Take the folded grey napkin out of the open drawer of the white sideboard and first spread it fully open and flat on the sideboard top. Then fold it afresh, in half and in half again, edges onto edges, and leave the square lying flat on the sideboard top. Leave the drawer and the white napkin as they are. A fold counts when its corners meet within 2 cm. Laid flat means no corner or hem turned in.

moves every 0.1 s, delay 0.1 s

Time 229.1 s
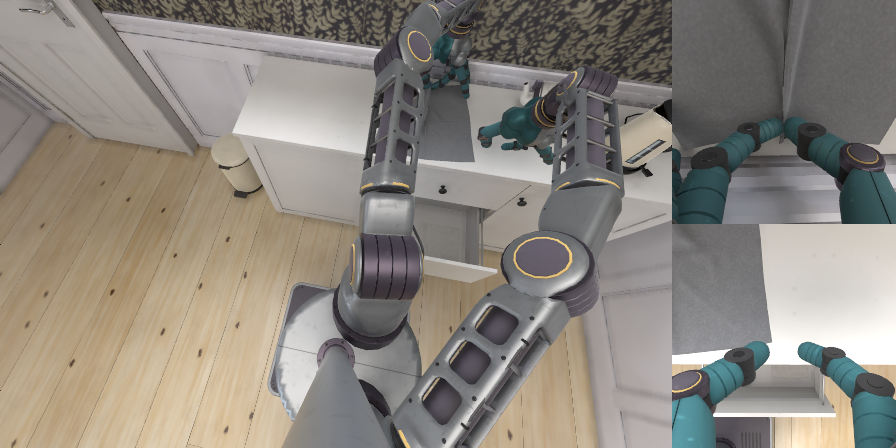C569 R638688400506594533598500481035t500467731i537664706m500530734r463664706e581603270 L599711496497600509402495517000t500514732i537353720m500487735r463353720e537610397

Li500511506r500511506
Li500511506r500511506
Li500511506r500511506
Li500510505r500510505
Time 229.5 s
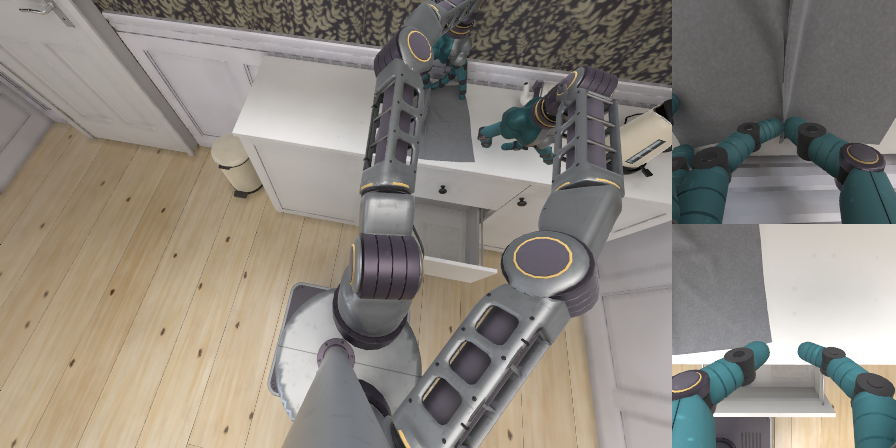C569 R638688400506594533598500481035t500467731i537664706m500530734r463664706e581603270 L599711496497600509402495517000t500514732i537367728m500487735r463366727e537610397

Li500508504r500508504
hold
hold
hold
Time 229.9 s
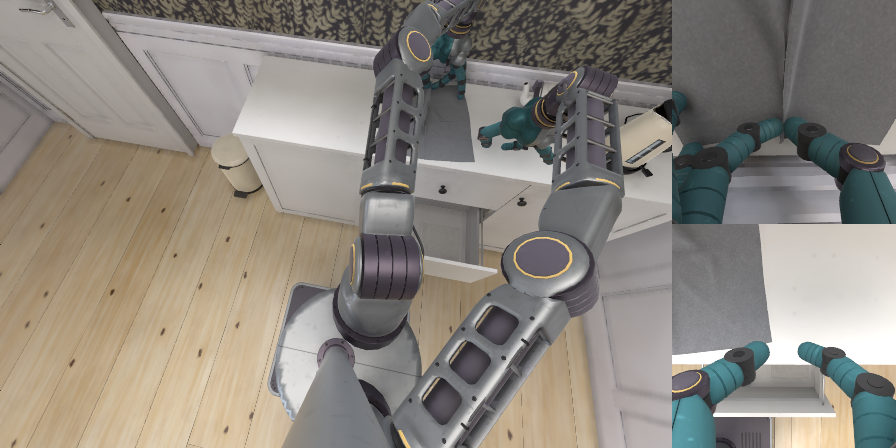C569 R638688400506594533598500481035t500467731i537664706m500530734r463664706e581603270 L599711496497600509402496517000t500514732i537372731m500487735r463375732e537610397

hold
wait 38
R492498499499500500500t500497500m500503500 L498502498501501497500
R485498499499501500500t500492500m500509500 L497500498502502493500
R476498500498501500500t500487500m500514500 L495499499502502488500
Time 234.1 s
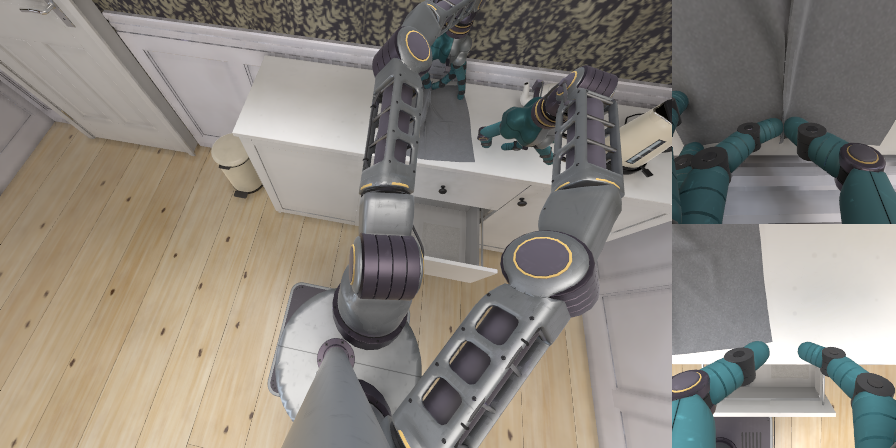C569 R637688400506594533598500481036t500466731i537664706m500531735r463664706e581603270 L599711496499600509402497518000t500514732i537374731m500487735r463376732e535610397

R472498500497501501500t500483500m500517500 L495497498503503484500
R467499502497501501500 L495496499503503482500
R465499502497501501500 L495495498502503482500
R464500502496501501500 L496495498501502485500
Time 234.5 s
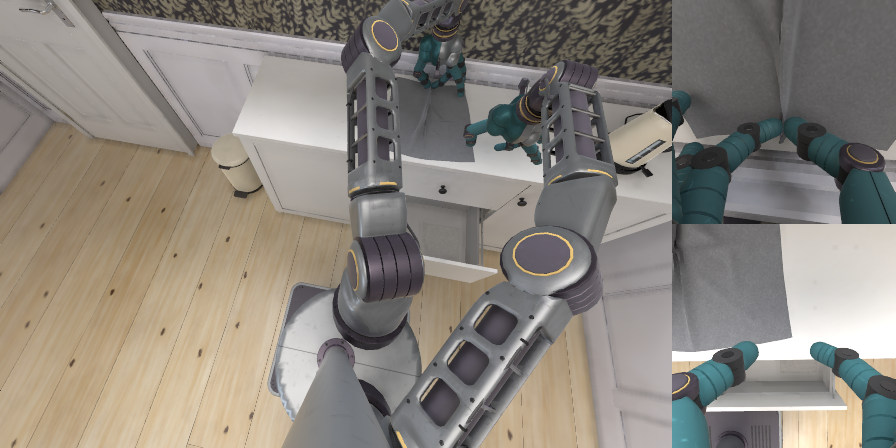C569 R626688400506595529598500479069t500450732i537664706m500548735r463664706e579599270 L599710495518597514403515521000t500514732i537376732m500487735r463376732e515605396

R461502504495501501500 L497495499501502489500
R460504505495501501500 L499495499501502492500
R460505505495500501500 L498497499500501494500
R461505505495500501500e472512523 L498497499500500495500
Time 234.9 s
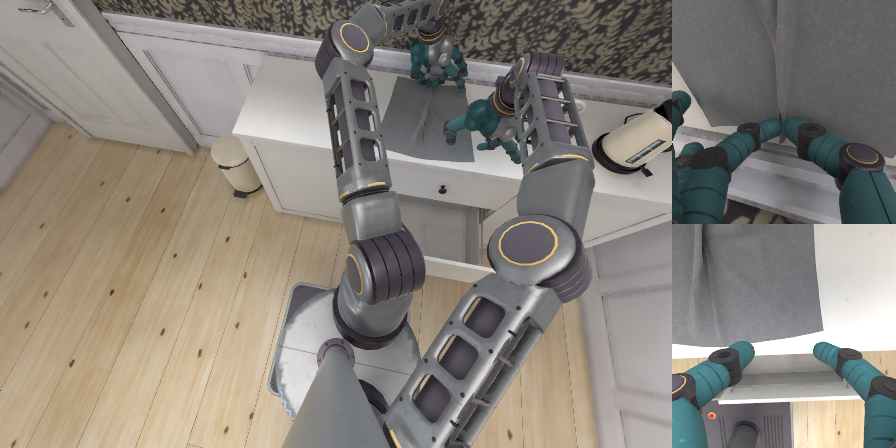C569 R611689402506597523597500477075t500447732i537664706m500550735r463664706e573597275 L598709495533593515408529525000t500514732i537376732m500487735r463376732e501606395

R461505506496500500500 L498497499501500496500
R461507506495500500500 L498497499501501496500
R462511505495500501500 L498498498500501496500
R467518505497500501500 L498499499500501497500
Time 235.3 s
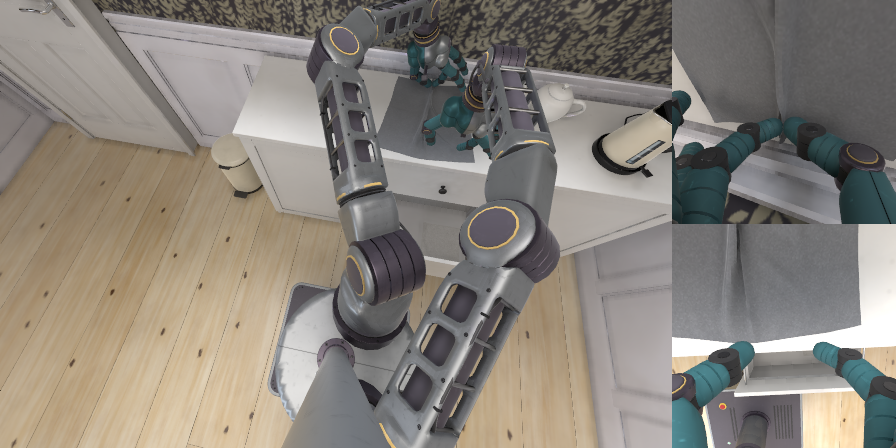C569 R595693405505599516597499476075t500447732i537664706m500550735r463664706e563599282 L598709495539591516410534526000t500514732i537376732m500487735r463376732e497608394

R474524503499500500500
R481524501
R488520500
R493514500
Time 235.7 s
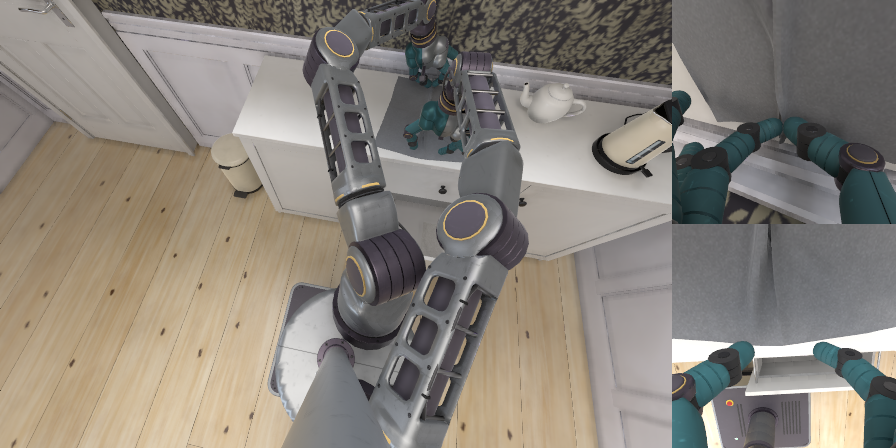C569 R583703407505599513597498476075t500447732i537664706m500550735r463664706e558603286 L598709495541590515411537526000t500514732i537376732m500487735r463376732e495609394

R496509500
R497503499
hold
hold
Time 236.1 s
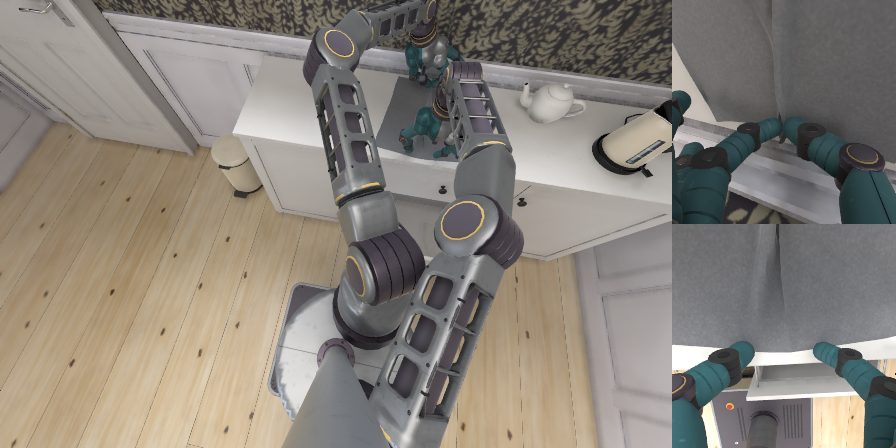C569 R581708408505599513597499476075t500447732i537664706m500550735r463664706e558605286 L598709495541590515411537526000t500514732i537376732m500487735r463376732e495609394

hold
hold
hold
R500498498 L500498499
R500499499
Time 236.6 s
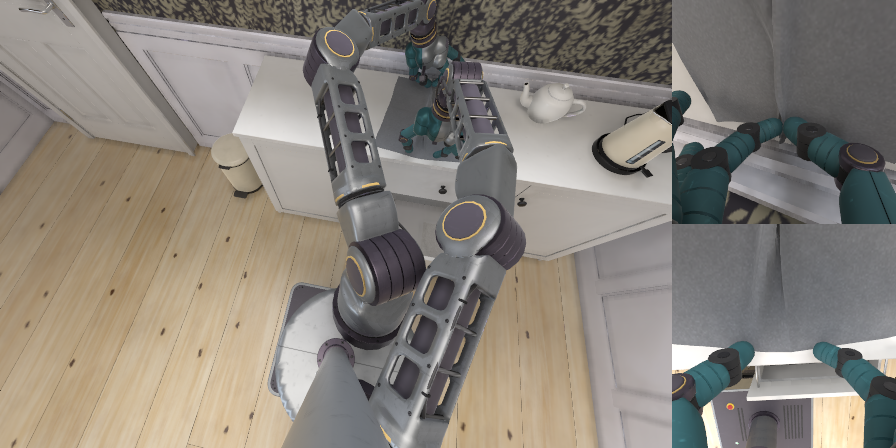C569 R581708408504599513597499476075t500447732i537664706m500550735r463664706e558605286 L598709495541590515411537526000t500514732i537376732m500487735r463376732e495609394

R500499499 L500498499
hold
hold
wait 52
R500499499501499499500
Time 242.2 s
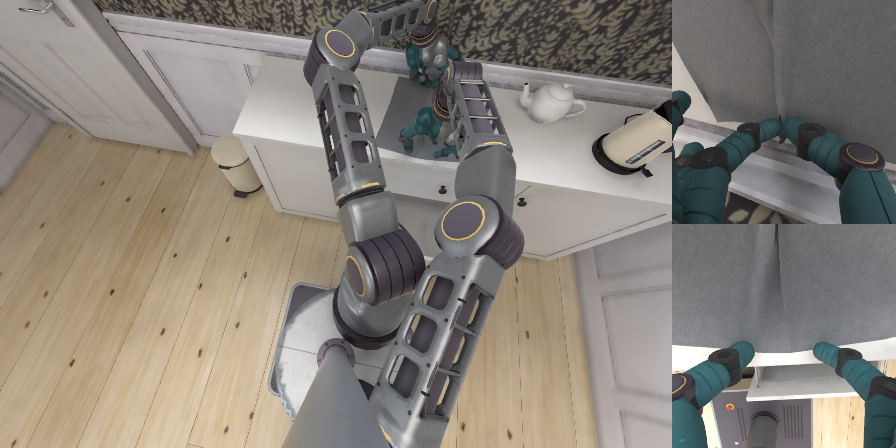C569 R582708408504599513597499476075t500447732i537664706m500550735r463664706e558605286 L598709495541590515411537526000t500514732i537376732m500487735r463376732e495609394

R502500500502498498500
R503501501503497498500
R503500502504496498500
R502500502
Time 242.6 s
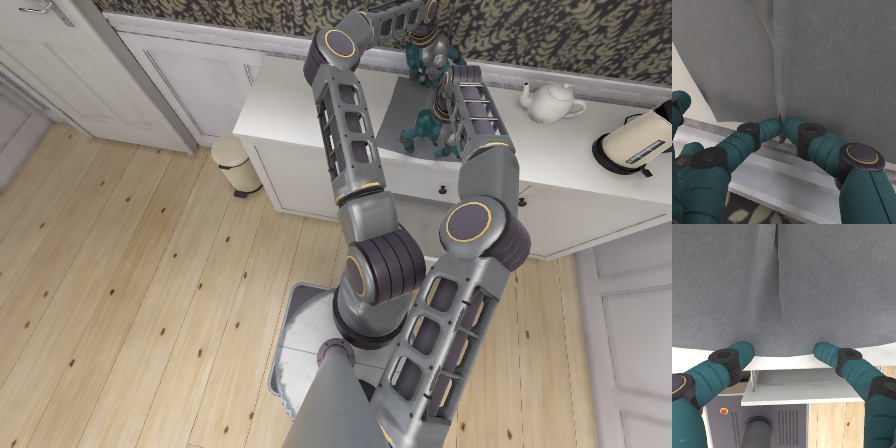C569 R583709409506598516598497480075t500447732i537664706m500550735r463664706e560604285 L598709495541590515411537526000t500514732i537376732m500487735r463376732e495609394

R502500502
R501500501
hold
hold
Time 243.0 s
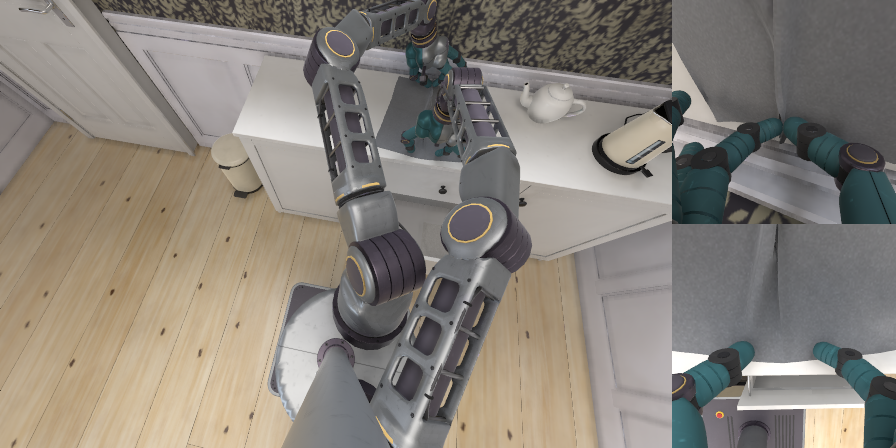C569 R584710410506598518598497481075t500447732i537664706m500550735r463664706e560605285 L598709495541590515411537526000t500514732i537376732m500487735r463376732e495609394

hold
hold
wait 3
R499500499
R499502499
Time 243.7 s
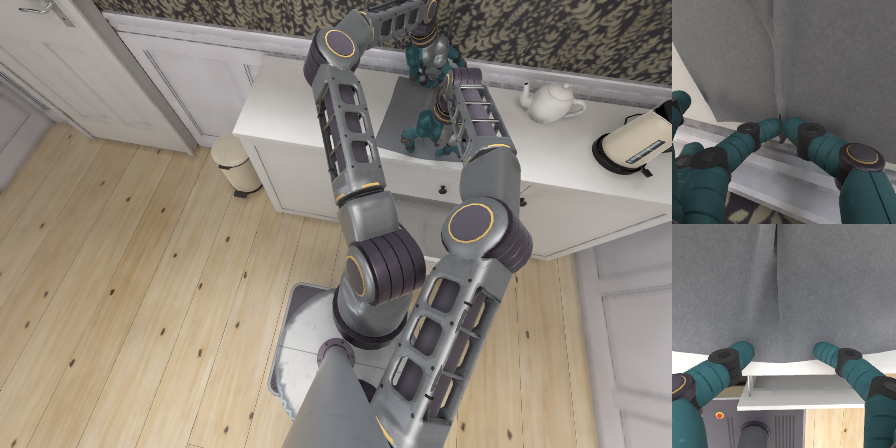C569 R584709410507598518598497481075t500447732i537664706m500550735r463664706e561604285 L598709495541590515411537526000t500514732i537376732m500487735r463376732e495609394

R499503499
R500503499
Rt500499501
R499503499
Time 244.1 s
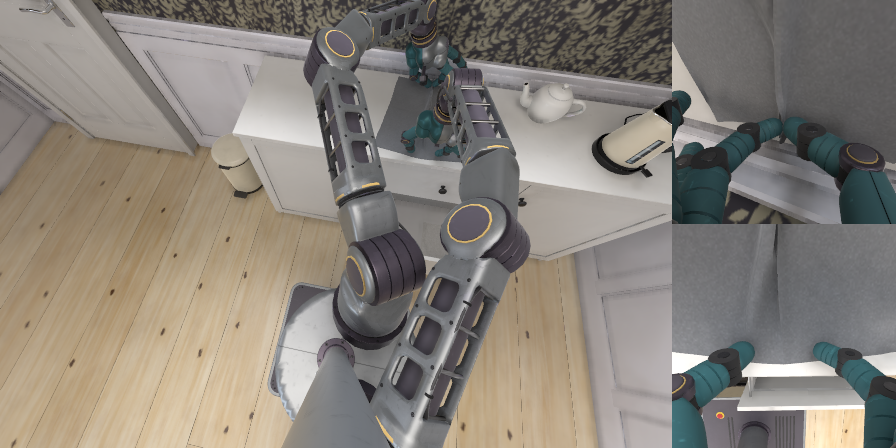C569 R584710411506598518598498481075t500447731i537664706m500550735r463664706e561605286 L599709495541590516411537526000t500514732i537376732m500487735r463376732e495609394

hold
R499504499
hold
hold
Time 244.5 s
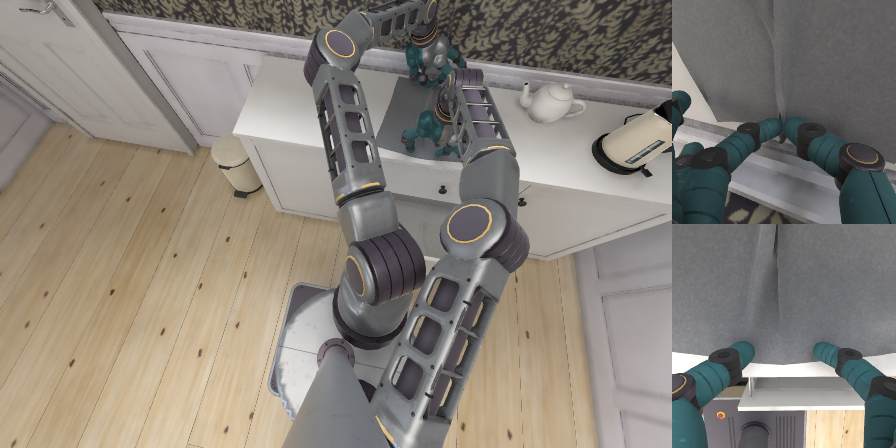C569 R584710411505598518598498481075t500447732i537664706m500550735r463664706e561606286 L599709495541590515411537526000t500514732i537376732m500487735r463376732e495609394

hold
hold
hold
hold
hold
hold
Rt500498501
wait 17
Rt500498501
hold
hold
hold
hold
hold
hold
hold
hold
hold
hold
hold
hold
hold
hold
hold
Rt500498500
hold
hold
hold
R499503499500500500500
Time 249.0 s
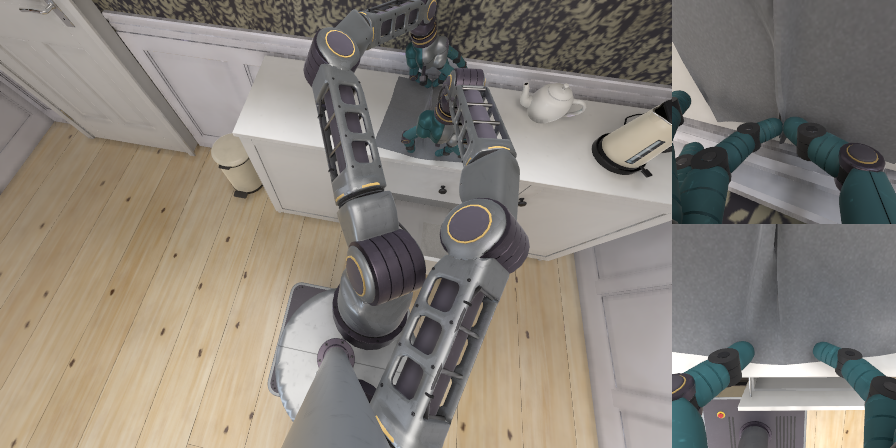C569 R584710411505598518598499481075t500447732i537664706m500550735r463664706e561606286 L599709495541590515411537526000t500514732i537376732m500487735r463376732e495609394

hold
R499503498501500500500
R498503498501500500500t500498501
hold
